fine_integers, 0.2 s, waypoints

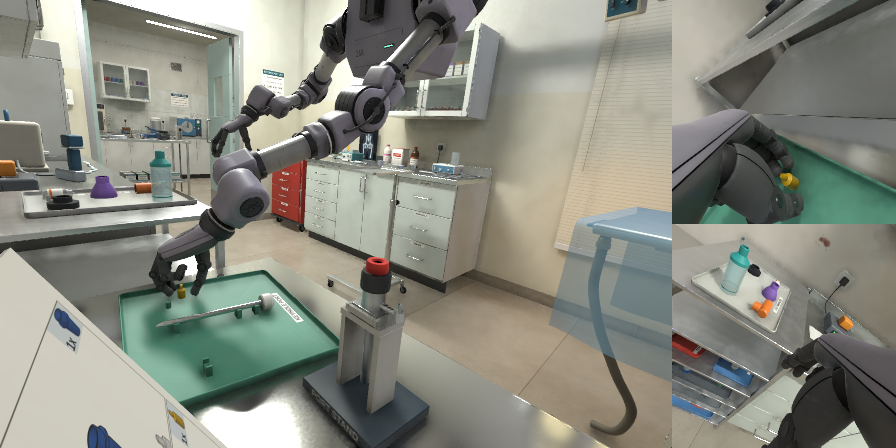R 344 -388 240, 0 0 -100, 100 0 0, 96, tips 15 -12 123, 26 105 124, 5 106 125, -16 106 122, -40 102 103. L 621 135 24, 6 -3 -100, -87 50 -7, 28, tips 15 -26 125, 22 -69 126, 5 -69 125, -11 -40 66, -27 -38 60. Base. Camera 735 779 327, -57 -78 -26, -82 57 7
34408,-38841,23981,22211,22211,2,9600,1502,-1195,12310,2592,10541,12444,500,10617,12530,-1610,10617,12175,-3972,10201,10319,62083,13544,2434,-15571,26831,-898,2787,1504,-2575,12465,2240,-6867,12570,500,-6856,12517,-1132,-4016,6581,-2707,-3778,5968,0,0,0

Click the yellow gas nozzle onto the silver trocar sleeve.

34402,-38837,23978,22213,22213,-1,9600,1500,-1194,12310,2591,10539,12445,500,10616,12531,-1610,10615,12175,-3972,10200,10320,62045,13503,2253,-15565,26822,-895,2760,1487,-2507,12465,2211,-6875,12568,500,-6822,12588,-1161,-4031,6537,-2735,-3773,5928,1,1,-1
